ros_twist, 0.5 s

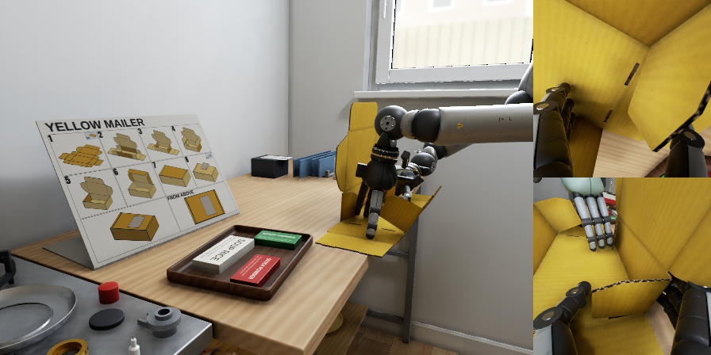R 564 -90 871, 54 79 -28, 83 -46 30, 89, tips 0 -53 145, 23 54 146, 0 53 147, -23 52 147. L 582 128 860, 17 0 -99, -11 99 -2, 126, tips 0 76 145, 23 -75 146, 0 -74 147, -23 -74 146. Base. Camera 549 1008 1138, 30 -93 -20, -95 -31 -1

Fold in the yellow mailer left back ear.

right_twist: {linear: {x: -0.002, y: -0.001, z: -0.030}, angular: {x: 0.00, y: 0.00, z: 0.00}}
right_gripper: {position: 0.091}
right_thumb: {thumb_x: 0.000, thumb_y: -0.002, thumb_z: -0.001}
right_index: {index_x: 0.000, index_y: 0.000, index_z: 0.000}
right_middle: {middle_x: 0.000, middle_y: 0.000, middle_z: 0.000}
right_ring: {ring_x: 0.000, ring_y: 0.000, ring_z: 0.000}
left_twist: {linear: {x: -0.001, y: 0.000, z: 0.001}, angular: {x: 0.00, y: 0.00, z: 0.00}}
left_gripper: {position: 0.126}
left_thumb: {thumb_x: 0.000, thumb_y: 0.003, thumb_z: -0.001}
left_index: {index_x: 0.000, index_y: 0.002, index_z: 0.000}
left_middle: {middle_x: 0.000, middle_y: 0.000, middle_z: 0.000}
left_ring: {ring_x: 0.000, ring_y: 0.000, ring_z: 0.000}
cmd_vel: {linear: {x: 0.000, y: 0.000}, angular: {z: 0.000}}
